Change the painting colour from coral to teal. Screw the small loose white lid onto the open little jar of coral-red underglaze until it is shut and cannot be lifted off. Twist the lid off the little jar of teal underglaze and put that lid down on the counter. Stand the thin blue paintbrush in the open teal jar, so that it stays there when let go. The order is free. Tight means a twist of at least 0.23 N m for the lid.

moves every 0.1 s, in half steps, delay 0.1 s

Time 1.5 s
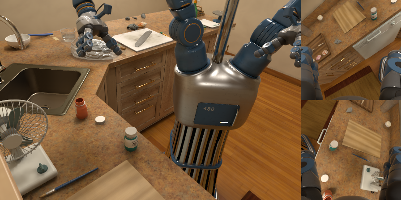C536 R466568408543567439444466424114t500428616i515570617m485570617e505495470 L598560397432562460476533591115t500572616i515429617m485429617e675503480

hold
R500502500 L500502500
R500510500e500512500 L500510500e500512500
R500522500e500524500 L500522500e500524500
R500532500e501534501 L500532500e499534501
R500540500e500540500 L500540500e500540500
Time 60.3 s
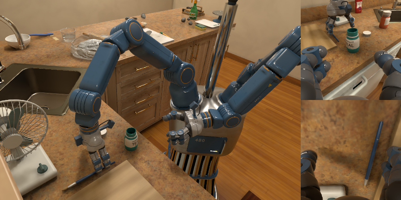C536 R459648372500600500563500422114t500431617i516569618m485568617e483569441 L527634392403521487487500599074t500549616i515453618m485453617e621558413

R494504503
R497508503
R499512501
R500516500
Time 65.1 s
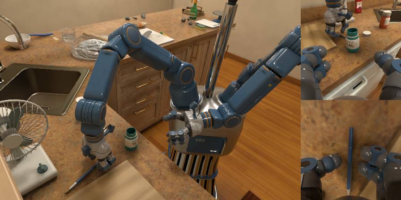C536 R464654368500600500583500444026t500475608i515523609m485523609e481572438 L527634392403521487487500599074t500549616i515453618m485453617e621558413

R501506501
hold
hold
Rt500505500i500495500m500495500
hold
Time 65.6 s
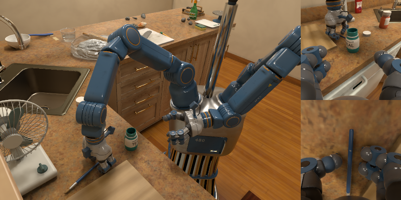C536 R464656368500600500583500444025t500475608i515523609m485523609e481573438 L527634392403521487487500599074t500549616i515453618m485453617e621558413

Ri500495500m500495500
Rt500505500i500495500m500495500
Rt500505501i500495500m500495500
Ri500495500m500495500
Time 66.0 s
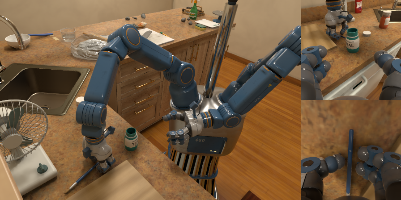C536 R464656368500600500583500444014t500481608i515518610m485518610e481573438 L527634392403521487487500599074t500549616i515453618m485453617e621558413

Rt500505500i500494501m500494501
Rt500505500i500493502m500493502
Rt500505500i500493501m500493501
Rt500505500i500493500m500493500
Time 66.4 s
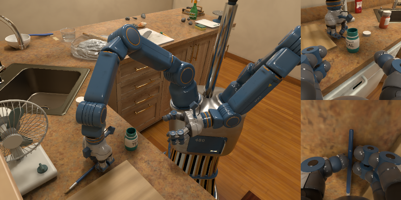C536 R464656368500600500583500444002t500487608i515512611m485512611e481573438 L527634392403521487487500599074t500549616i515453618m485453617e621558413

Rt500501500i500499500m500499500
Rt500501498i500499499m500499499
R499504501t500501498i500499499m500499499
R499502501t500502498i500498499m500498499
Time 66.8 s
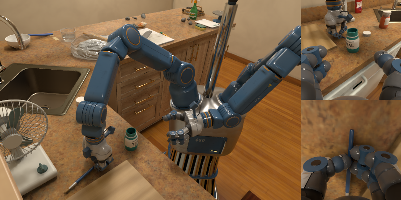C536 R464656368500600500583500444000t500489607i515509611m485509611e481573438 L527634392403521487487500599074t500549616i515453618m485453617e621558412

hold
hold
R499496501
R499490501m500498499
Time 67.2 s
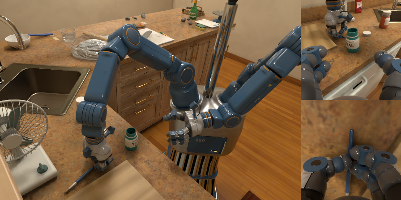C536 R464655368500600500583500444000t500489607i515508611m485508611e481573438 L527634392403521487487500599074t500549616i515453618m485453617e621558413

R500484500
R500480500i500498499
R500478500m500498499
R500474500
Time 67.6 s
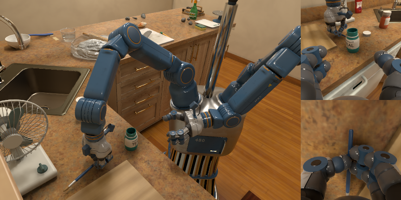C536 R464652368500600500583500444000t500489607i515508611m485508611e482572439 L527634392403521487487500599074t500549616i515453618m485453617e621558413

R500470500t500502499
R500470500m500498499
R501476501
R500482500
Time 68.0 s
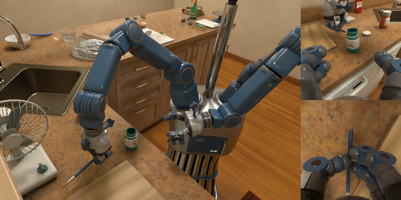C536 R464646368500600500583500444000t500489607i515507611m485508611e483570439 L527634392403521487487500599074t500549616i515453618m485453617e621558413

R499490501t500503499
hold
Ri500498499m500497499
Rm500497498
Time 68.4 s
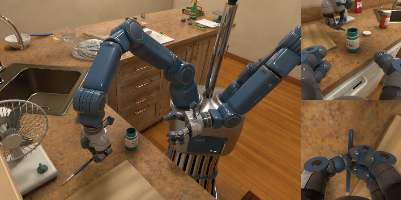C536 R464644368500600500583500444000t500490608i515508611m485508611e483569440 L527634392403521487487500599074t500549616i515453618m485453617e621558413

R500498500t500503498i500497498
R503492500499504496500
R504484502498508491500
R504470504495512486500
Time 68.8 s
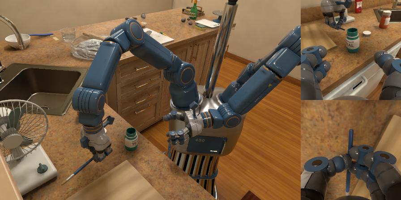C536 R464643368502600499582498442000t500490608i515507611m485508611e483569440 L527634392403521487487500599074t500549616i515453618m485453617e621558413

R505456506495518480500
R508446506496524471500
R508440506496528469500
R510436505497530467500
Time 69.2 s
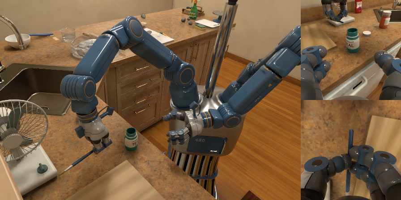C536 R465633369519598494570482431000t500490608i515507611m485508611e483567443 L527634392403521487487500599074t500549616i515453618m485453617e621558413

R511436506499530466500
R510436508500528465500
R510436508503528465500
R511436506505526463500
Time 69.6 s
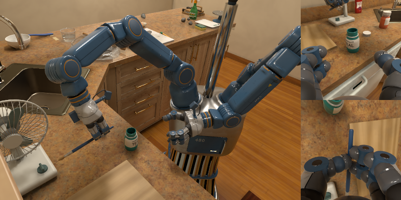C536 R467619371541590487546467418000t500490608i515507611m485508611e482567445 L527634392403521487487500599074t500549616i515453618m485453617e621558412

R511436506506526465500
R510436508508526464500
R511438509509524462500
R517444509510522464500
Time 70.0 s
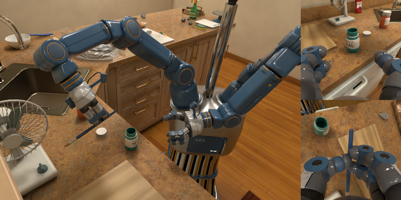C536 R470605372561577481519463409000t500490608i515507611m485507611e481568446 L527634392403521487487500599074t500549616i515453618m485453617e621558412

R523452511512522462500
R533466519513520461500e494492529
R541480525513518461500e499484541
R550490528513516461500
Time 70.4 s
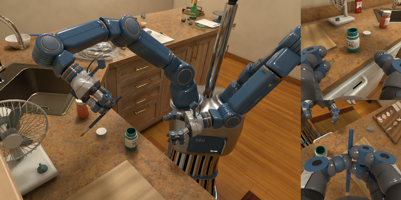C536 R476596375577559476494470405000t500490608i515507611m485508611e480568449 L527634392403521487487500599074t500549616i515453618m485453617e621558412

R555498531516516461500
R556500533516514461500
R555502531516512461500
R550502528515508465500
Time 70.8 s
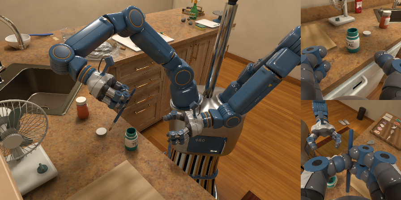C536 R489595383589535472474488404000t500490608i515507611m485508611e484560460 L527634392403521487487500599074t500549616i515453618m485453617e621558412

R541500522511506471500
R529500517508504479500
R518500511506502486500
R508500506
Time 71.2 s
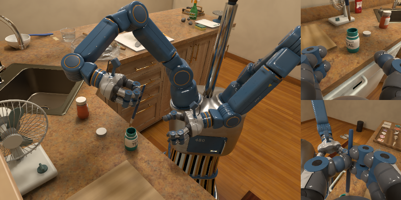C536 R496596386593522470470499405000t500490608i515507611m485508611e486558462 L527634392403521487487500599074t500549616i515453618m485453617e621558412

hold
R500500500500500500500
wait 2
R499504501
R497512503
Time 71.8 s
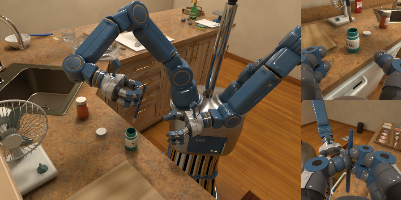C536 R496596387593521471470500405000t500490608i515507611m485508611e486558463 L527634392403521487487500599074t500549616i515453618m485453617e621558412

R496522504
R494532503
R493542504
R491552505
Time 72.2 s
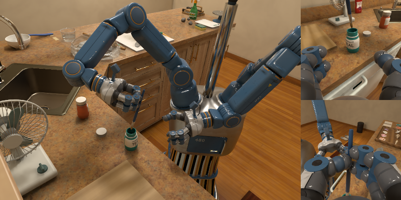C536 R495602387593521471470500405000t500490608i515507611m485508611e484560462 L527634392403521487487500599074t500549616i515453618m485453617e621558412

R488558505
R488560505
R490556504
R494548503
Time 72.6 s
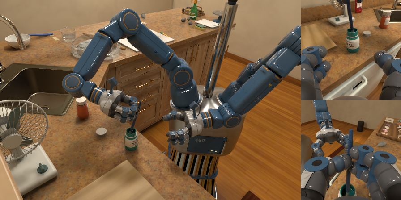C536 R493614388593521471470500405000t500490608i515507611m485508611e479565461 L527634392403521487487500599074t500549616i515453618m485453617e621558412

R494536503
R496524501
R499514501
R499508501e494508505
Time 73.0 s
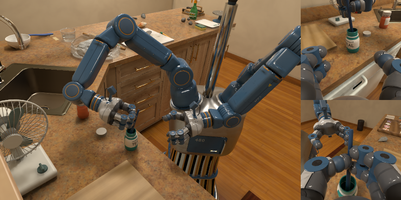C536 R491622388593521471470500405000t500490608i515507611m485508611e476570460 L527634392403521487487500599074t500549616i515453618m485453617e621558412

hold
hold
hold
hold
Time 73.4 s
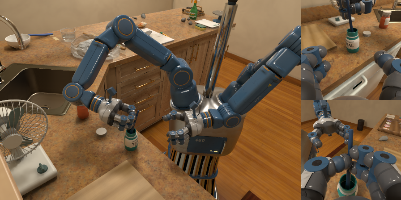C536 R491622388593521471470500405000t500490608i515507611m485508611e475571461 L527634392403521487487500599074t500549616i515453618m485453617e621558413

Rt500502499i500499499m500498499
Rt500499500i500499500m500499500
Ri500501500m500501500
Rt500498500i500502501m500502501
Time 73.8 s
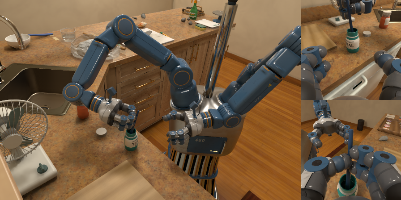C536 R491622388593521471470500405000t500489608i515507611m485507612e475571461 L527634392403521487487500599074t500549616i515453618m485453617e621558413

Rt500497500i500504499m500504499
Rt500494500i500508498m500508498
Rt500489500i500512498m500512498
Rt500485500i500516501m500518501
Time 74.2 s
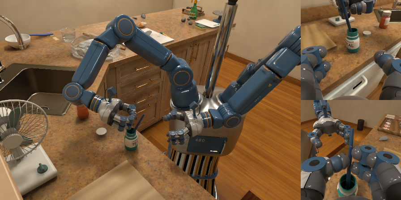C536 R491622388593521471470500405003t500485608i515512610m485512610e475571461 L527634392403521487487500599074t500549616i515453618m485453617e621558413

Rt500487500i500514500m500514500
hold
hold
hold
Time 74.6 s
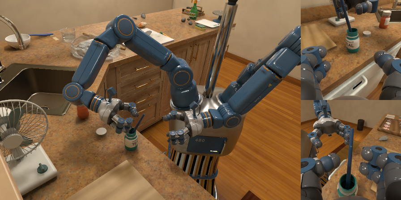C536 R491622388593521471470500405031t500472608i515526610m485526610e475571461 L527634392403521487487500599074t500549616i515453618m485453617e621558413

hold
hold
hold
hold
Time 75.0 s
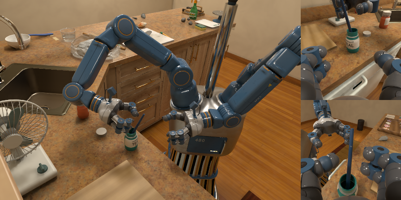C536 R491622388593521471470500405033t500471608i515527610m485527610e475571461 L527634392403521487487500599074t500549616i515453618m485453617e621558413

R493498504t500495500i500505500m500505500
R483494508t500490502i500511502m500511502
R467490511t500485506i500516506m500515505
R454486515501500501500t500486507m500515507
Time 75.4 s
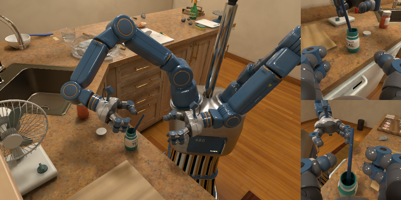C536 R489621389593521471470500405044t500465609i515533611m485533611e474571461 L527634392403521487487500599074t500549616i515453618m485453617e621558413

R444476518504500510500t500490505i500510505
R435464521506500519500
R435450521508500527500
R438442521511500536500m500501500
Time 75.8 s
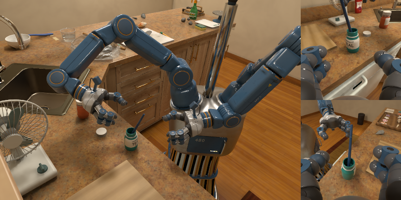C536 R475615393591531471470500405068t500454615i515544617m485545617e475570462 L527634392403521487487500599074t500549616i515453618m485453617e621558413

R445442517511500536500
R454450515510500532500
R468464510507500523500
R481478506505500514500
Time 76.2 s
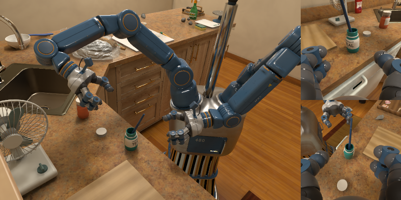C536 R464603397579555474469500405069t500453615i515545617m485545617e479565461 L527634392403521487487500599074t500549616i515453618m485453617e621558413

R493488504502500509500
R499496501
hold
hold
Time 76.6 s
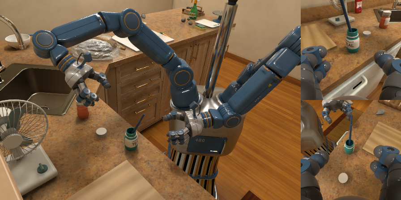C536 R463601398576560475469500405069t500453615i515545617m485545617e480564461 L527634392403521487487500599074t500549616i515453618m485453617e621558413

hold
hold
hold
hold
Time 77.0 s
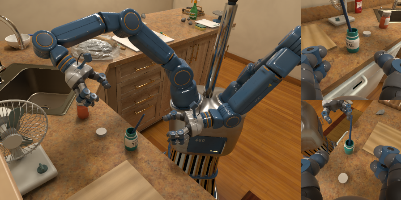C536 R463601398576560475469500405069t500453615i515545617m485545617e480564461 L527634392403521487487500599074t500549616i515453618m485453617e621558413

hold
hold
hold
hold
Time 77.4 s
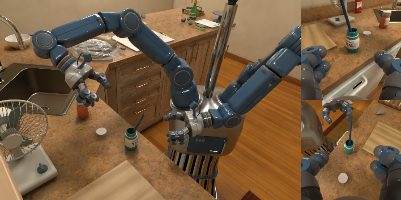C536 R463601398576559475469500405069t500453615i515545617m485545617e480564461 L527634392403521487487500599074t500549616i515453618m485453617e621558413

hold
hold
hold
hold
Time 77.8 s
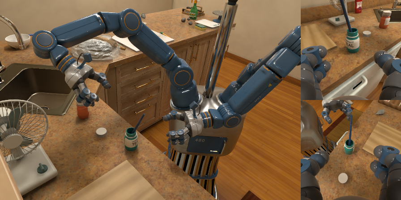C536 R463601398576559475469500405069t500453615i515545617m485545617e480564461 L527634392403521487487500599074t500549616i515453618m485453617e621558413

hold
hold
hold
hold
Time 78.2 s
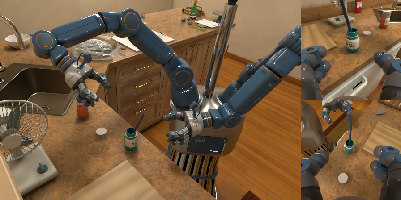C536 R463601398576559475469500405069t500453615i515545617m485545617e480564461 L527634392403521487487500599074t500549616i515453618m485453617e621558413

done
